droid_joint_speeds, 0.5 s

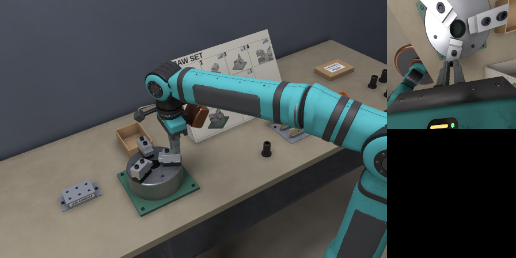R joints -8 -9 105 0 84 121, 560 72 148, 0 0 -100, 93 -38 0, 11. Camera -68 611 858, 56 -55 -62, -74 -67 -7

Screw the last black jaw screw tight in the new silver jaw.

[0.00, 0.00, 0.00, -0.01, 0.00, 0.27, 0.78]
